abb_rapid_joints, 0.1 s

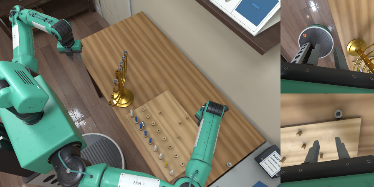R joints 95 49 -102 81 -85 83 -149, 670 -368 116, -1 0 -100, 0 -100 0, 40. L joints 105 72 -74 142 117 -104 130, 326 289 282, 0 0 -100, 83 -56 0, 34. Torso joints 629. Base. Camera 226 -487 1146, 26 40 -88, 81 -58 -3
T_ROB_R: MoveAbsJ [95.2,49.5,-101.7,81.2,-85.2,83.2,-148.7], vmax, fine, tool0;
T_ROB_R: g_MoveTo 39.5;
T_ROB_L: MoveAbsJ [105.1,72.4,-74.4,141.8,116.8,-104.2,129.7], vmax, fine, tool0;
T_ROB_L: g_MoveTo 33.6;
Set_torso [629.5];
Set_base [0.0,0.0,0.0];

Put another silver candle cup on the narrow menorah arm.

T_ROB_R: MoveAbsJ [92.2,46.9,-101.5,71.5,-85.4,80.8,-153.8], vmax, fine, tool0;
T_ROB_L: MoveAbsJ [105.1,72.4,-74.4,141.8,116.9,-104.2,129.7], vmax, fine, tool0;
Set_base [0.0,-0.2,0.0];
